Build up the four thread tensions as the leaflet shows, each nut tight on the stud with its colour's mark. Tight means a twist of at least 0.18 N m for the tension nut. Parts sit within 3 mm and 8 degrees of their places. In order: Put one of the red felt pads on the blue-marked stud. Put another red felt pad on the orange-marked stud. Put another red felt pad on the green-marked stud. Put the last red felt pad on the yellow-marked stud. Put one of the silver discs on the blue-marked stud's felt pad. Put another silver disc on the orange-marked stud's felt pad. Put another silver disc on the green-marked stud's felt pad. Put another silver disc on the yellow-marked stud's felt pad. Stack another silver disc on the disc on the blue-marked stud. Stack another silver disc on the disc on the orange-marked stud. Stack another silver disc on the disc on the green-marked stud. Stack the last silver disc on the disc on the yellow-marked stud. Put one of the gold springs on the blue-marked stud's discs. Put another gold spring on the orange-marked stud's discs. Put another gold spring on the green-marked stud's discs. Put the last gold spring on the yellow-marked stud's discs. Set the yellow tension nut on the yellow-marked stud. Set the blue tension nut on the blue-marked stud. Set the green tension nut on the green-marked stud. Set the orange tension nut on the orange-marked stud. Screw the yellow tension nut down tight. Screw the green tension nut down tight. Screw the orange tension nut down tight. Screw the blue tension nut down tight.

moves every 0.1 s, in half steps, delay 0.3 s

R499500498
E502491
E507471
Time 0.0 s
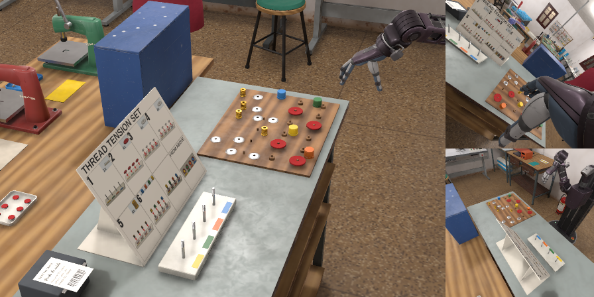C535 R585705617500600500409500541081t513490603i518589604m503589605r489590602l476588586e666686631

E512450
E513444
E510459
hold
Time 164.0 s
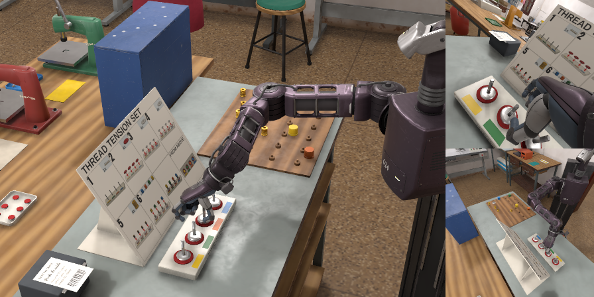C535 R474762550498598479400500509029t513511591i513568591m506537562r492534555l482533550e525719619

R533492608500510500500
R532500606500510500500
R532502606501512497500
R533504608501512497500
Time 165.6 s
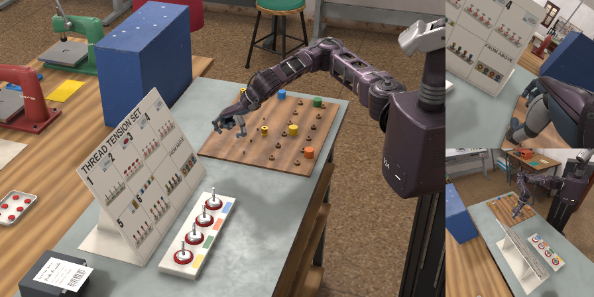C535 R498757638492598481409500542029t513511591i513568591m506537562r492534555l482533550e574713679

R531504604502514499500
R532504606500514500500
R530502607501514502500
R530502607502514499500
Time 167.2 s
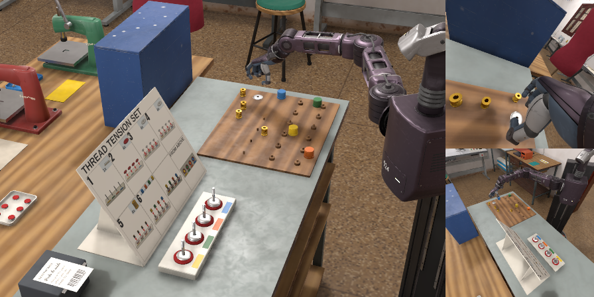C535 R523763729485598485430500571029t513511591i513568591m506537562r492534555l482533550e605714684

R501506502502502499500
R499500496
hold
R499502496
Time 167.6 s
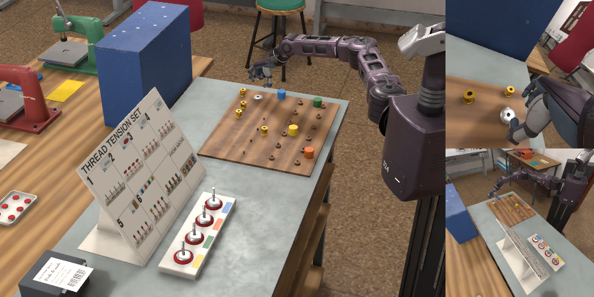C535 R525769735485598485431500572029t513511591i513568591m506537562r492534555l482533550e601716684

R498520494
R495540493
R495548493
R499546496
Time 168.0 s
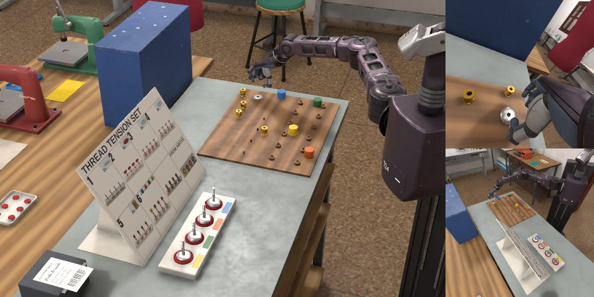C535 R525770735485598486432500573029t513511591i513568591m506537562r492534555l482533550e601716684

R501534497
R500520496
hold
R501500497
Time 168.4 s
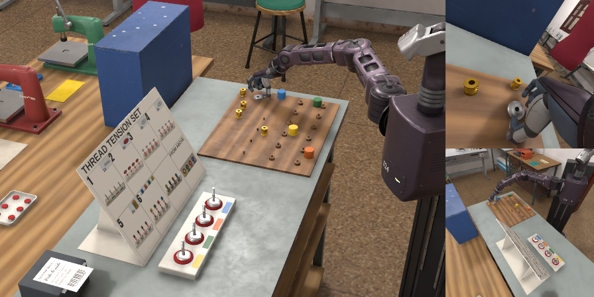C535 R524780734485598486432500573029t513511591i513568591m506537562r492534555l482533550e598718684

hold
Rt501505500i501495500
hold
Ri500495500
Rt500502500i500495500
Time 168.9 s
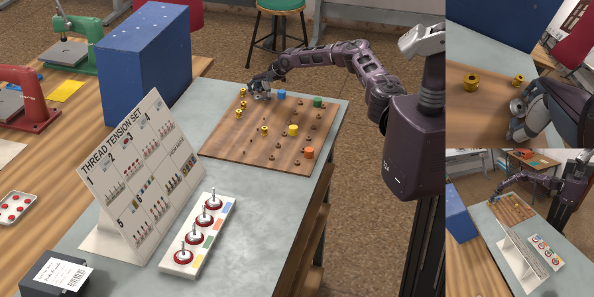C535 R524782734485598486432500573029t513511591i513568591m506537562r492534555l482533550e597718684

Rt500502500i500496500
hold
Rt500501499i501496499l500500499
Rm500500498r500501498l500500498
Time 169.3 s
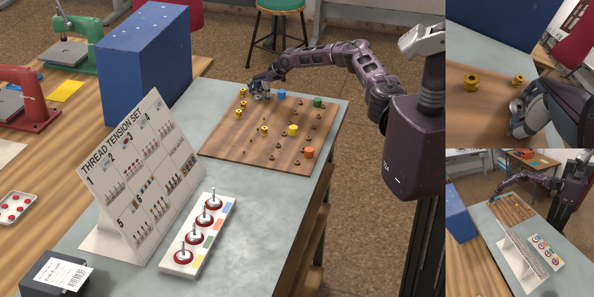C535 R524782734485598486432500573021t514516591i514562592m506537562r492534555l482533550e597718684

R500496496t500504499i501494498m500500497r500500498
R499490496t500505499r500500498l500500498
R499480496t500506498i501493498m500500497r500500498l500500498
R500470496t500506498r500500498
R500462496m500500497r500500498l501500498
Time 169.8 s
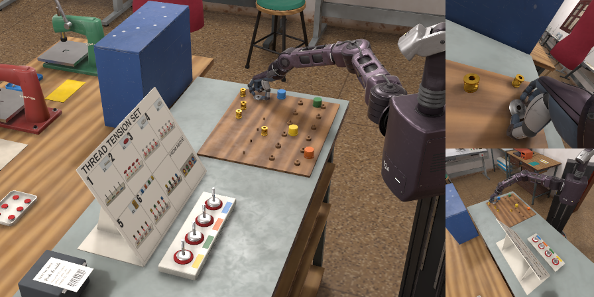C535 R524781734485598486432500573020t514516591i514560591m506537560r492534554l482533548e598718684

R499458496r500500498
R501466497
Rm500500498r500500498l500500498
hold
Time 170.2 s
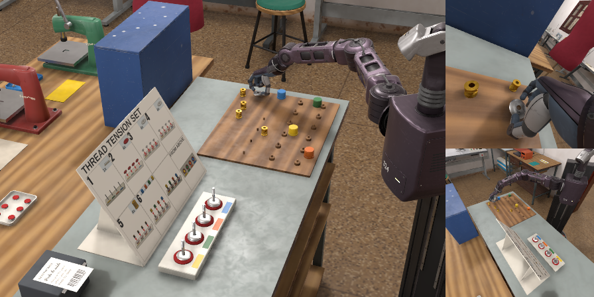C535 R524776734485598486432500573019t514517591i514560592m506537557r492534551l482533546e599717684

hold
R499498496m500501498r500501499l500501499
R498494494
R494480481500498500500
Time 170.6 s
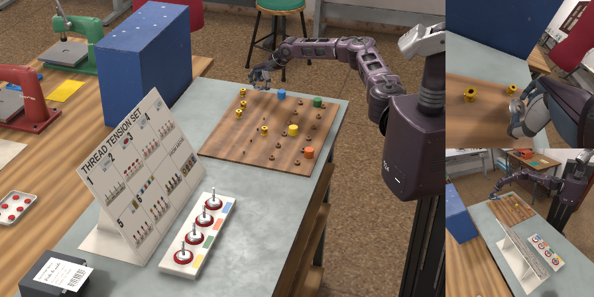C535 R524772734485598486432500573019t514517591i514560592m506537554r492534549l482533544e600716684

R491464463r499501499l500501499
R482462434500496500500
R476468408500492500500i501492497
R470478393500490500500t500507498i501490497r500501499e519494499
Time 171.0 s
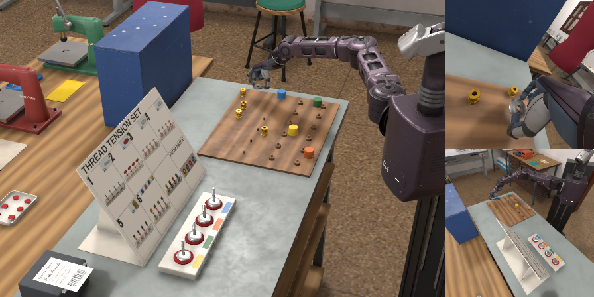C535 R523769732485598485431500572020t514517591i514560592m506538553r492534548l482534543e601715684

R469486390500492500500t501509497i502489496
R468490388498492501500t501510497i502488495
R468494388498490501500t501512496i502487494
R468494388500488500500t501513495i502486493
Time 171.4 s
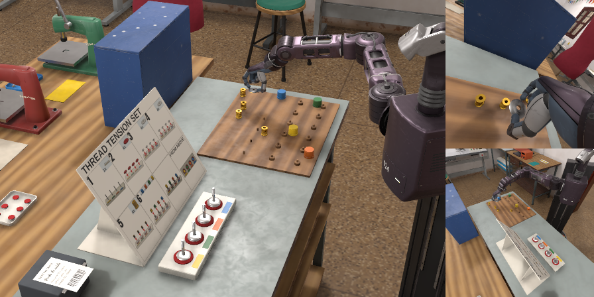C535 R518763713486598485427500569020t514517591i514560592m506538553r491536547l482535543e606712684

R468494388499488498500
R468494388499490498500
R469494390498490501500
R470494387498488501500
